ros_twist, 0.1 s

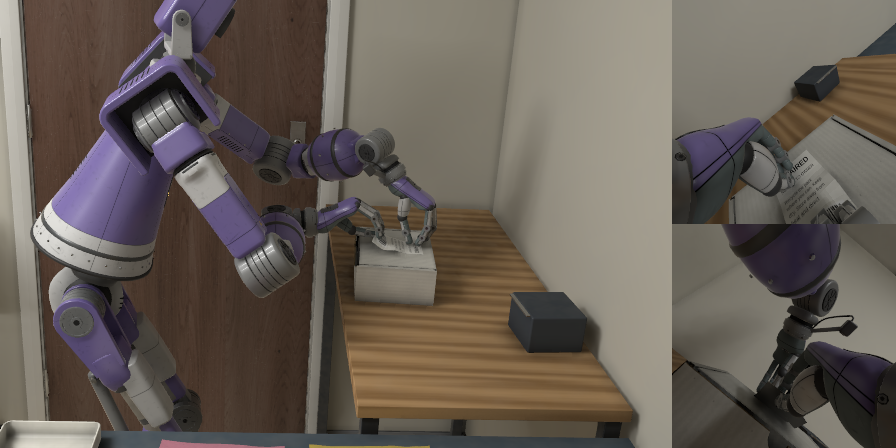R 494 14 112, 84 -9 -53, 54 2 84, 0, tips 14 41 124, 20 52 124, 3 51 125, -12 48 121. L 578 3 99, -1 -9 -100, -94 35 -2, 5, tips 15 -37 125, 21 -57 125, 4 -57 126, -12 -58 121. Base. Camera 111 -1710 748, 16 93 -33, 99 -15 6

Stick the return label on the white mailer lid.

right_twist: {linear: {x: 0.000, y: 0.000, z: 0.000}, angular: {x: 0.00, y: 0.00, z: 0.00}}
right_gripper: {position: 0.000}
right_thumb: {thumb_x: 0.000, thumb_y: 0.000, thumb_z: 0.000}
right_index: {index_x: 0.000, index_y: 0.000, index_z: 0.000}
right_middle: {middle_x: 0.000, middle_y: 0.000, middle_z: 0.000}
right_ring: {ring_x: 0.000, ring_y: 0.000, ring_z: 0.000}
left_twist: {linear: {x: -0.002, y: -0.001, z: -0.003}, angular: {x: 0.00, y: 0.00, z: 0.00}}
left_gripper: {position: 0.004}
left_thumb: {thumb_x: 0.000, thumb_y: 0.000, thumb_z: 0.000}
left_index: {index_x: 0.000, index_y: 0.000, index_z: 0.000}
left_middle: {middle_x: 0.000, middle_y: 0.000, middle_z: 0.000}
left_ring: {ring_x: 0.000, ring_y: 0.000, ring_z: 0.000}
cmd_vel: {linear: {x: 0.000, y: 0.000}, angular: {z: 0.00}}
